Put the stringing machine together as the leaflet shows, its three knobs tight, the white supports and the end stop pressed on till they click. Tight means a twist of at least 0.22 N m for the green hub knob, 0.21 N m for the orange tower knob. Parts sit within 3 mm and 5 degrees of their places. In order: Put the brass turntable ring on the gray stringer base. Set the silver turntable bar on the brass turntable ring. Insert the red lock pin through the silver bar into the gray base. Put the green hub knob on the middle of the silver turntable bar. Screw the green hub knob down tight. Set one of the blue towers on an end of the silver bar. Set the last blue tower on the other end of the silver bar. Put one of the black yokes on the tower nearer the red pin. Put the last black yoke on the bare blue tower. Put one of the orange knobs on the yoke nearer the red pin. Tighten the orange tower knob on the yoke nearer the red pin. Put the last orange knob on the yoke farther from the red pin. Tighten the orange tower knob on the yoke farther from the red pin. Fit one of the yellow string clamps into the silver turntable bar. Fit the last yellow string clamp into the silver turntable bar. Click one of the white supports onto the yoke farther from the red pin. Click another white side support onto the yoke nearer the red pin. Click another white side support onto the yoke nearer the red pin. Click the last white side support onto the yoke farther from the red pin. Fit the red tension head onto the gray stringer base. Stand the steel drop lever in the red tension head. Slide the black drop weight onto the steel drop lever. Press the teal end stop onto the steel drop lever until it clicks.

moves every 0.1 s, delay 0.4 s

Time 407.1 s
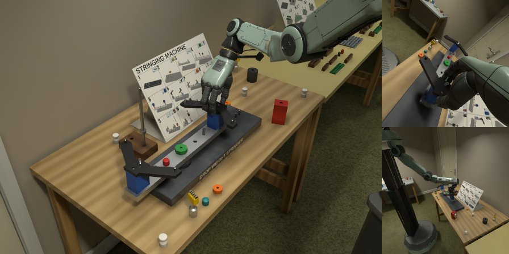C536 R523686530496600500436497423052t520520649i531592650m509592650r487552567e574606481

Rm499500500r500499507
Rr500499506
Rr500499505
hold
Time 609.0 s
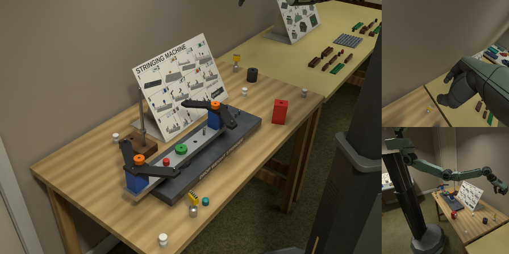C536 R555641672474596505516500599023t520526649i520586650m508552589r486548579e587594555

R500521500e500521500
R500522499e500521500
R500519500e500519500
R500518500e500519500
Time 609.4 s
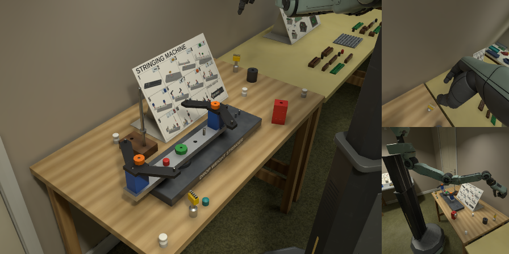C536 R555650672474596505516500599023t520526649i520586650m508552589r486548579e587603555

R500518500e500519500
R500520500e500520500
R500520500e500521500
R500520500e500521500
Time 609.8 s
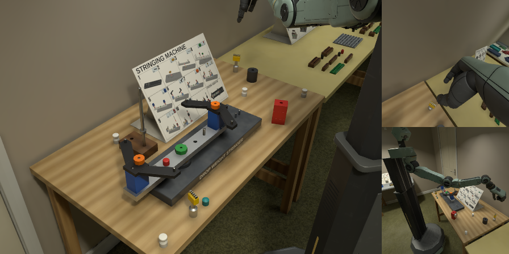C536 R555659672474596505516500599023t520526649i520586650m508552589r486548579e587612555

R500521500e500521500
R500521500e500521500
R500521500e500521500
R500521500e500521500
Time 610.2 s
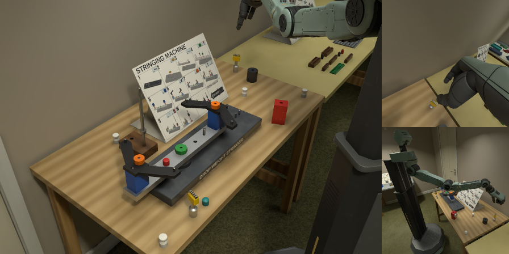C536 R555668672474596505516500599023t520526649i520586650m508552589r486548579e587621555

R500520500e500521500
R500521499e500521500
R500519499e500520500
R500519500e500519500
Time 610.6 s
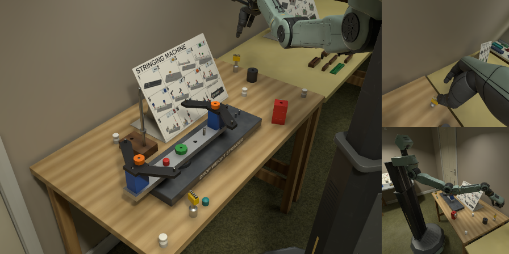C536 R555678672474596505516500599023t520526649i520586650m508552589r486548579e587632555

R500519500e500519501
R500519500e500519500
R500517500e500519500
R500513500e500518501
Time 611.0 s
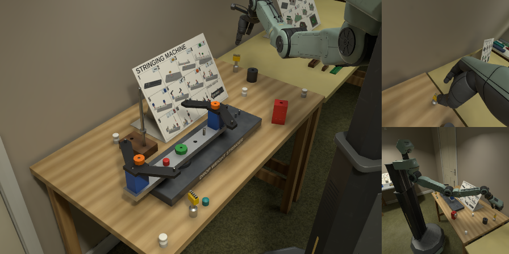C536 R555686671474596505516500599023t520526649i520586650m508552589r486548579e587639554

R500509500e500514501
hold
hold
hold
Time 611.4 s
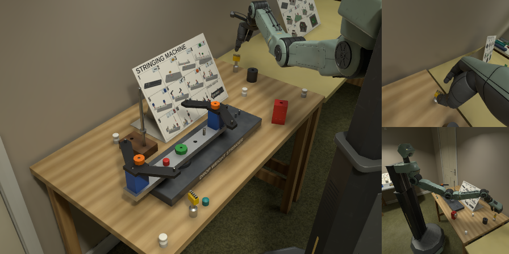C536 R555694671474596505516500599023t520526649i520586650m508552589r486548579e587647555

hold
hold
R501503500
R501504500
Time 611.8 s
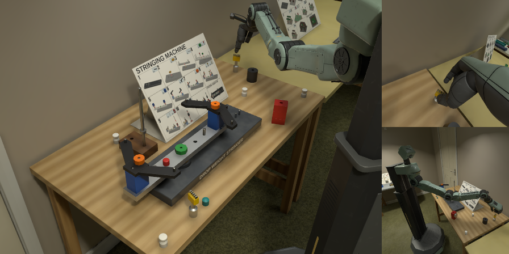C536 R555695672474596505516500599023t520526649i520586650m508552589r486548579e587651555

R501505500500502500500
R501507501500503500500
R501510501500504500500
R501512501500504500500
R501514500500503500500
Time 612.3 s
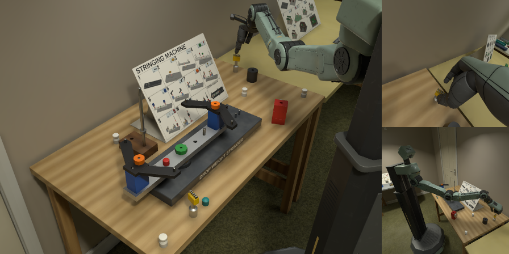C536 R556696672474596505516500599023t520526649i520586650m508552589r486548579e587651555

R500515500500502500500
R500515500
R500513499
R500511499
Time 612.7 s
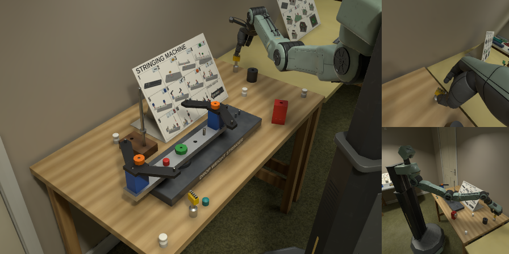C536 R556700672474596506522500598023t520526649i520586650m508552589r486548579e587652554

R500509500
R500505500
R500503500500501500500
hold
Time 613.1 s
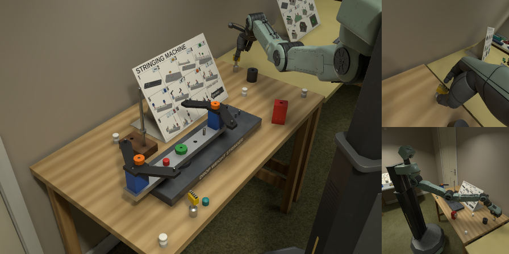C536 R556706672474596506523500597023t520526649i520586650m508552589r486548579e587652554

hold
hold
Rt500506500i500495500
R500500501t500507500i500494500
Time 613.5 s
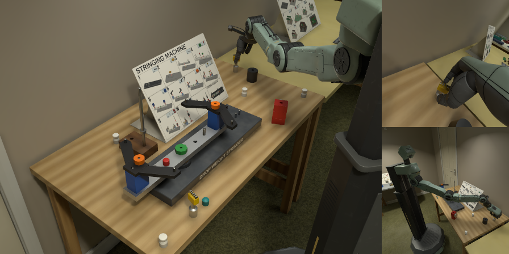C536 R556709672474596506524500597023t520526649i520586650m508552589r486548579e586652554

Rt500507500i501494500
Rt500506500i501494500
Rt500505500i501494500
Rt499505500i500494500
Rt499505500i500494500
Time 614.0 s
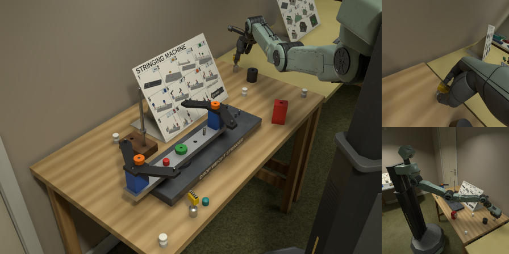C536 R556709672474596506524500597017t520531649i520582650m508552589r486548579e586652554

Rt500505500i501494500
Rt501505498i501494498
Rt501514495i502486495m500500497r500500497
Rt503524491i504477491m500500496r500500496
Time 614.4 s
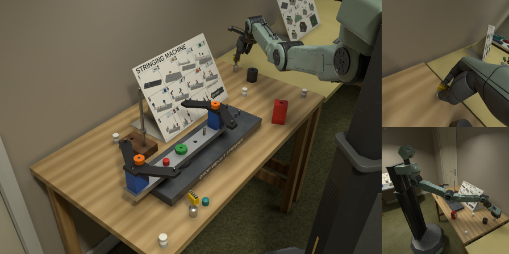C536 R556709672474596506524500597006t520538649i521575651m508552589r486548579e586651554

Rt503526490i504476490m500500496
Ri504475490m500500496r500500497
Rt504525491m500500496r500500497
R499500501m500500496r500501497
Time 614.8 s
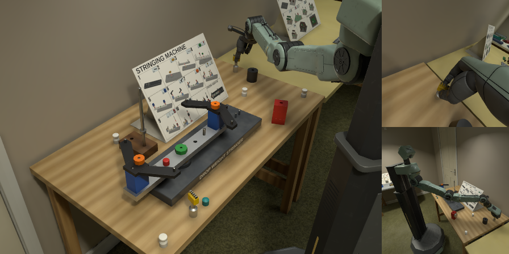C536 R556709672474596506524500597003t519539649i521572650m508552589r486548579e586651554

Rm500500496r500501497
hold
Rm500500497r500501497
hold
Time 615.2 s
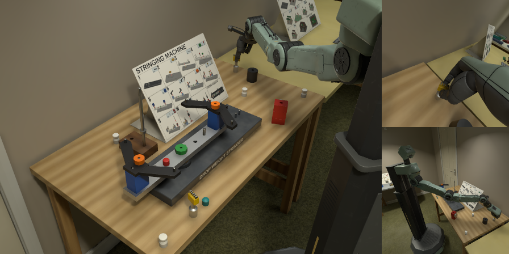C536 R556709672474596506524500597002t518541648i521571650m508552582r486549573e586651555

Rm500501497r500501497
hold
hold
hold
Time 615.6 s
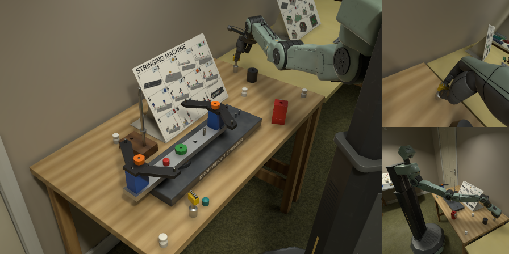C536 R556709673474596506524500597002t518541648i521571650m508553578r486550570e586651555

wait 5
R500499500
R500495500e500497500
R500490500t506525491r500501500e500491500
R500486500e500486500
R500482500e500482500
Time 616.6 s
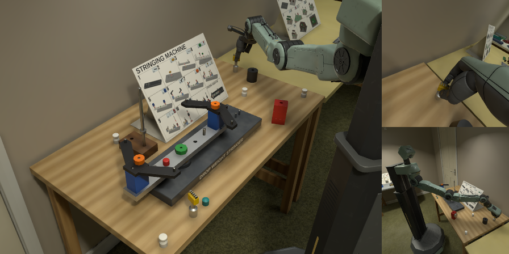C536 R556709673474596506524500597002t518541648i521571650m508554576r486551567e586651555

R500478500e500481500
R500474500e500481500
R501476499e500481500
R501478499e500479500
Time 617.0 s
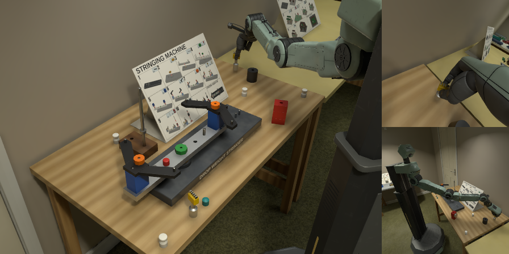C536 R556706673474596506524500597002t519541648i521571650m508554576r486552567e586647555

R500478500e500478500
R500479500e500479500
R500480500e500479500
R500479500e500479500
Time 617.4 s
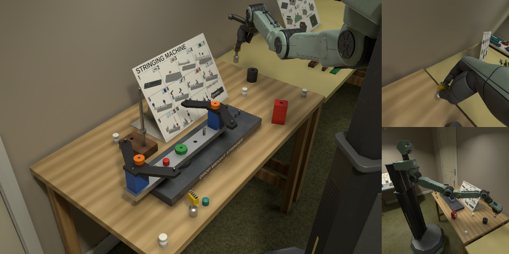C536 R556695673474596506524500597002t519541648i521571650m508554576r486552567e586639554

R500479500e500479500
R500479500e500479500
R500480500e500479500
R500479500e500480500
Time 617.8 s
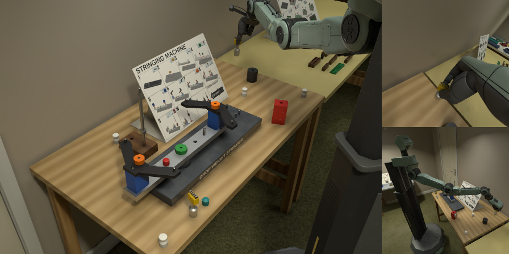C536 R556685673474596506524500597002t519541648i521571650m508554576r486552567e586627555

R500480499e500481500
R500479499e500480500
R500479500e500478500
R500478500e500478501
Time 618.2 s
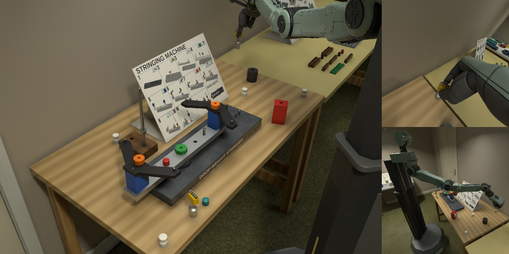C536 R556677673474596506524500597002t519541648i521571650m508554576r486552567e586620555

R500479500e500479500
R500480500e500479500
R500479500e500479500
R500478500e500479500
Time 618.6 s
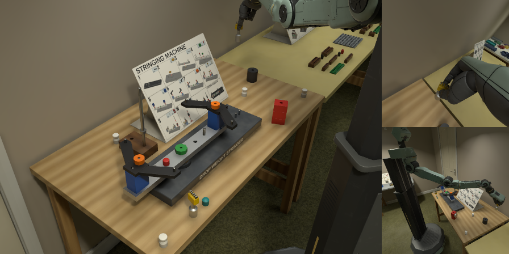C536 R556668672474596506524500597002t519541648i521571650m508554576r486552567e586611554

R500479500e500479500
R500480500e500480500
R500480500e500481500
R500481499e500481500
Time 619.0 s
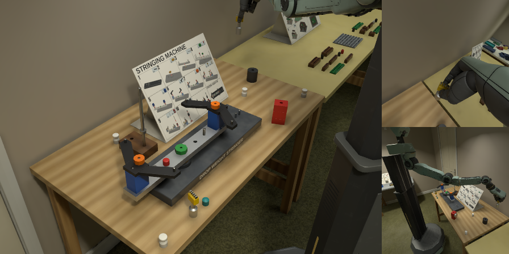C536 R556659673474596506524500597002t519541648i521571650m508554576r486552567e586602555

R500484499e500479500
R500488500e500481500
R500492500e500489501
hold
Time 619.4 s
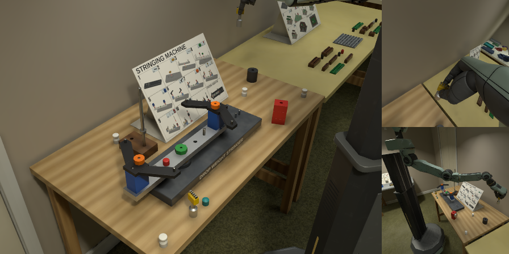C536 R556650673474596506524500597002t519541648i521571650m508554576r486552567e586593555

hold
hold
hold
R500499499
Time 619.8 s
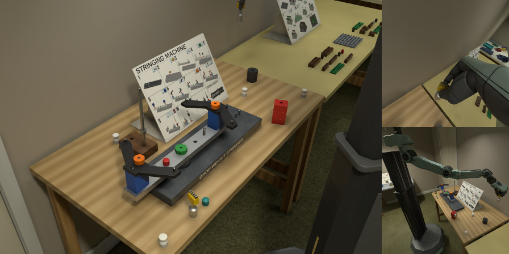C536 R556644672474596506524500597002t519541648i521571650m508554576r486552567e586586555

R499499496500499500500
R497500492500498500500
R494501485500497500500
R492502477500496500500
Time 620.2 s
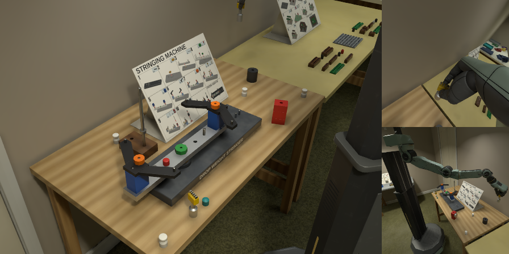C536 R556644672474596506524500597002t519541648i521571650m508554576r486552567e586586555

R489502470500495500500
R485503466500494500500
R483504462499493500500
R483504458499492500500
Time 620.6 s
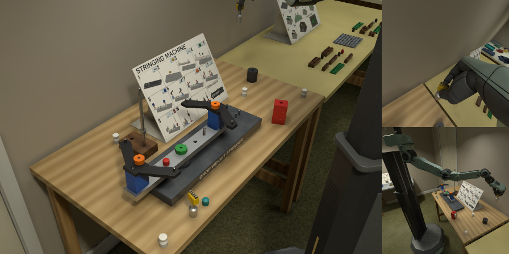C536 R554645668474596506521500598002t519541648i521571650m508554576r486552567e586593551

R483505456499492500500
R482506455499492500500
R482505454499491500500
R482505454499491500500
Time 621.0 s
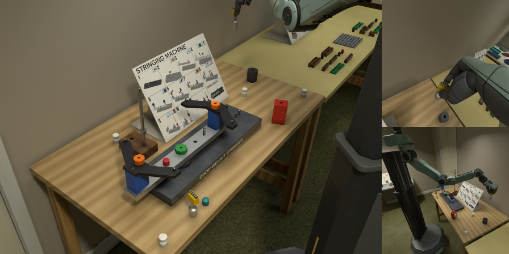C536 R548646652474597504512499599002t519541648i521571650m508554576r486552567e586609540

R482505454499492501500
R482505453499492501500
R482504453499491500500
R482504455498492500500
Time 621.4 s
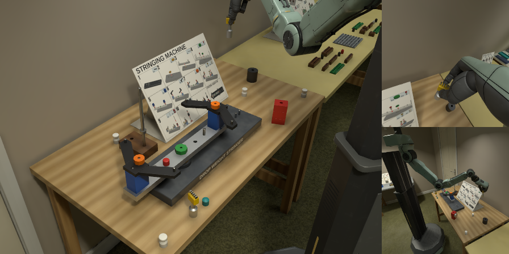C536 R539648629474597501498499600002t520541648i521571650m508554576r486552567e586625523

R481504456498492500500
R482504457499491500500
R482503456499491500500
R482503455499492500500
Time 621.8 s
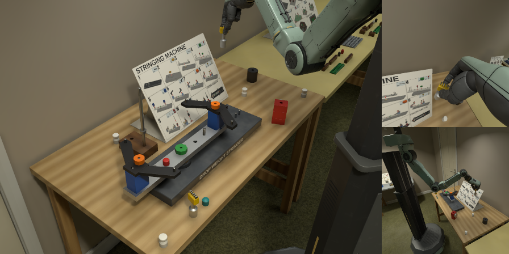C536 R533650611474597498488499599002t520541648i521571650m508554576r486552567e586632513

R482504455499492500500
R482505455499492500500
R481505455499493500500
R481505456499493501500
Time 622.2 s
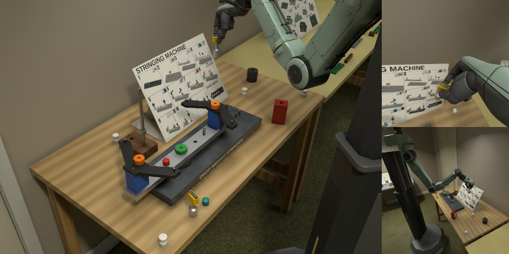C536 R525651592475597495476499597002t520541648i521571650m508554576r486552567e587638501

R482505456500493501500
R482504455500493500500
R483504454499493500500
R483505455499492500500
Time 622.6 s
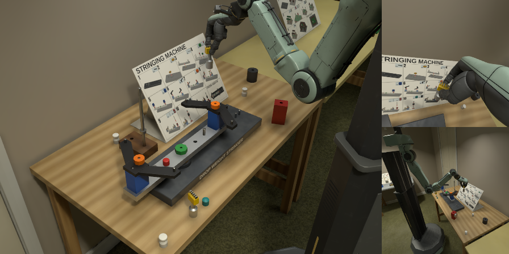C536 R517653572475597492465499594002t520541648i521571650m508554576r486552567e588642490

R483505456500492501500
R483504456500493501500
R483503456499493500500
R482502457499493500500
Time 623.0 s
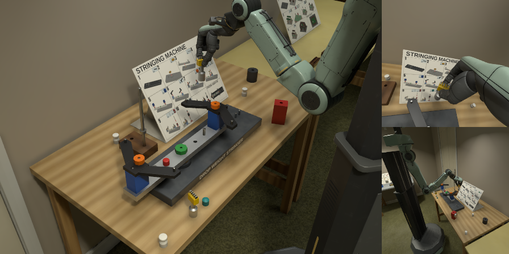C536 R509655551476597490456499590002t520541648i521571650m508554576r486552567e591644479

R482502456499493501500
R482504455499493501500
R482505455500493500500
R482505456500493500500
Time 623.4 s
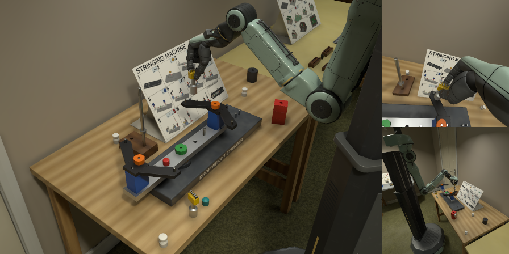C536 R502657532477597488446498584002t520541648i521571650m508554576r486552567e595646472

R482506456500493501500
R482506456499493501500
R482505456499493500500
R481504456500493500500
